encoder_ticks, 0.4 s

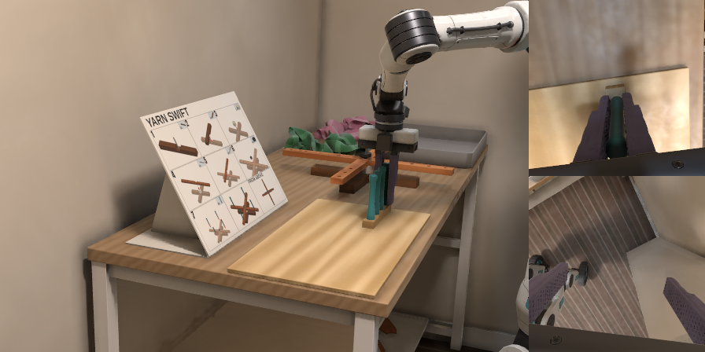R joints -10 121 23 99 122 -95 19, 386 -421 386, 0 0 -100, 0 -100 0, 128. L joints 38 88 -69 122 71 -66 -16, 298 398 41, 0 0 -100, -80 -60 1, 16. Torso joints 405. Base. Camera -950 1469 512, 83 -49 -25, -51 -86 2
1929,3427,2306,3169,3435,972,2263,128,2481,3047,1268,3436,2861,1301,1870,16,405,0,0,2048

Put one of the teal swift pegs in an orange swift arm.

1929,3427,2305,3169,3435,972,2263,128,2497,3069,1288,3457,2890,1277,1864,8,405,0,0,2048
